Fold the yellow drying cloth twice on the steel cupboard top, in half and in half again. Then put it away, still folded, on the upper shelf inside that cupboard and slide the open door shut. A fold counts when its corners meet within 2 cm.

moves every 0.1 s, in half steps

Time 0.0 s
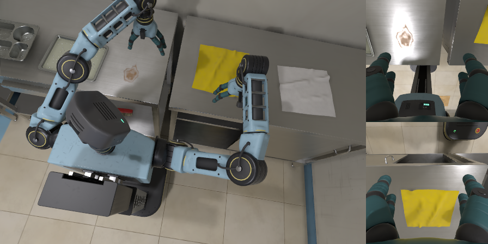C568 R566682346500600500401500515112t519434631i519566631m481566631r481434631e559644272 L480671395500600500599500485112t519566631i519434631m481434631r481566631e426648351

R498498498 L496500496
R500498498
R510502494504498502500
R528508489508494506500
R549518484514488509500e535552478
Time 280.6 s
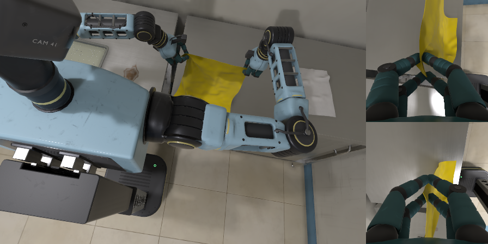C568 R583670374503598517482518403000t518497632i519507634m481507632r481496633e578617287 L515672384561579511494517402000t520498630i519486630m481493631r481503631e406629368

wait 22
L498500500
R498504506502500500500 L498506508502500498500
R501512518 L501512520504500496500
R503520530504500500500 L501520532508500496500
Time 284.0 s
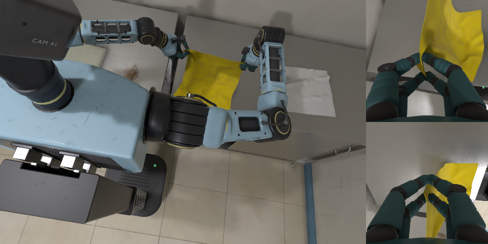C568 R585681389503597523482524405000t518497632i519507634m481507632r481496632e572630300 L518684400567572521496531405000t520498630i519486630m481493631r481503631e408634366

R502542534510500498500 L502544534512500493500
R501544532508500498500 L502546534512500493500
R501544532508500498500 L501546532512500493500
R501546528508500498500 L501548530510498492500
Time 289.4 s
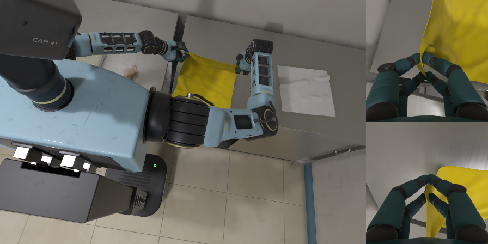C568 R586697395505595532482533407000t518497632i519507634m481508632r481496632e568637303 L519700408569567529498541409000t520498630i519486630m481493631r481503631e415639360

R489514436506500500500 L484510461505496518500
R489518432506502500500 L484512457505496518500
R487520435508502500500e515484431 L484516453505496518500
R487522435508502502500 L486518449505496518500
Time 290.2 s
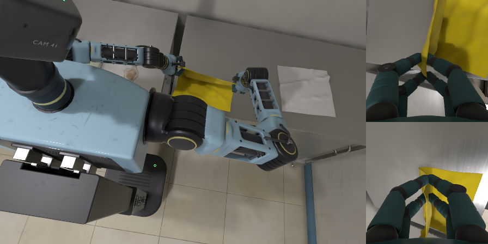C568 R583705376506592540480540411000t518497632i519507634m481508632r481496632e573630282 L514706393553577535494545411000t520498630i519486630m481493631r481503631e413642359

R485534443506502500500 L485530447503498520500
R485536445506502502500 L487532447503498518500
R485538447506502502500 L488534449503498518500
R490538448506502500500 L488534451503498518500
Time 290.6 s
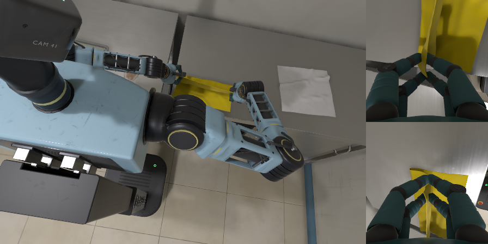C568 R582710368506590543478543413000t518497632i519507634m481508632r481496632e574627276 L513711385544582537490546412000t520498630i519486630m481493631r481503631e415644357

R490532456506500500500 L490530456503498516500
R492526464504500500500 L492524466503498512500
R493516476 L493516478
hold
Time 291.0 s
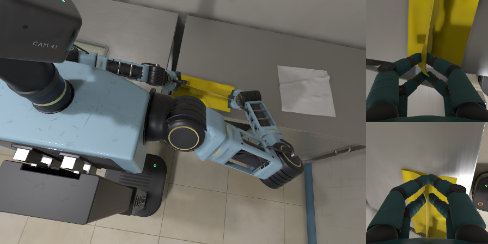C568 R581715362506589545478545414000t518497632i519507634m481508632r481496632e573627272 L512715381539584539488546412000t520498630i519486630m481493631r481503631e417646354

hold
hold
R498498496
hold
hold
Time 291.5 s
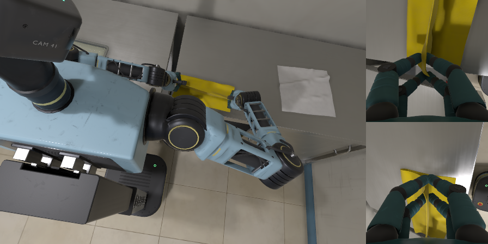C568 R581715362506589545478545413000t518497632i519507634m481508632r481496632e572627271 L511715380539584539488546412000t520498630i519486630m481493631r481503631e417646354

hold
L498498498
hold
L498500498
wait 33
R498506496 L498506494502502504500
R498516492 L495514488504504508500
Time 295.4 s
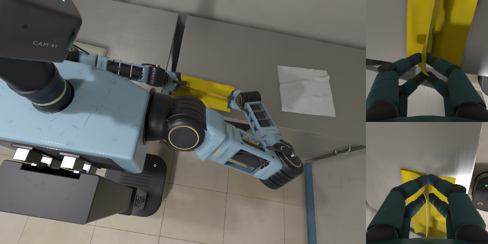C568 R581715362506589545478545413000t518497632i519507634m481508632r481496632e572627271 L512716380538584539488546412000t520498630i519486630m481493631r481503631e417646354

R498524490502498498500 L495522482507506512500
R497528488 L493526480509508514500
R495530488 L493528480507508514500
R495530488 L493528482507506512500
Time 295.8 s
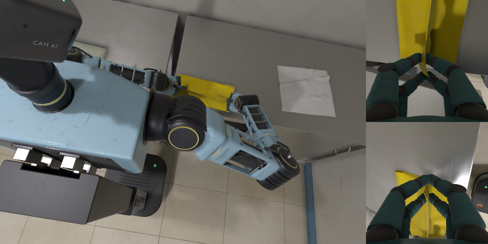C568 R581719361506589545479546414000t518497632i519507634m481508632r481496632e571630271 L511720378534585541481549415000t520498630i519486630m481493631r481503631e420647352

R498526490 L493526486504506510500
R498522492 L495520488502504508500
R498514494 L496514492
Le510496500
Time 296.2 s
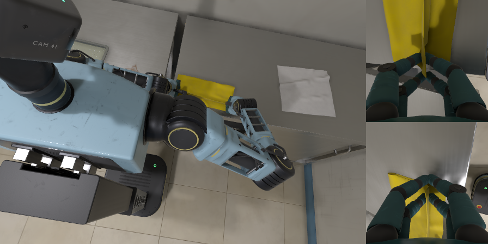C568 R581724360506589545479546414000t518497632i519507634m481508632r481496632e570632271 L510723376531586541477549416000t520498630i519486630m481493631r481503631e422647350

hold
hold
hold
hold
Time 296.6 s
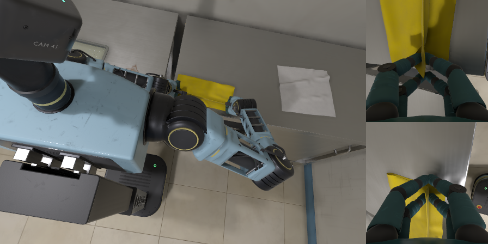C568 R581724359507589546479546414000t518497632i519507634m481508632r481496632e570633271 L510724376531586541477549416000t520498630i519486630m481493631r481503631e423647350

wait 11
L498496498r500472480
R498496498t500514491i500474483m500477486r500523485 Lt499491494i500522490m500521487r500481487
R498494498t500495497i500496494m500497495r500501495 L498494498t499509499i500505497m500502496r500501496
Rt500486499i500515497m500513498r500483498 Lt499523501i500492500m500486499r500518499
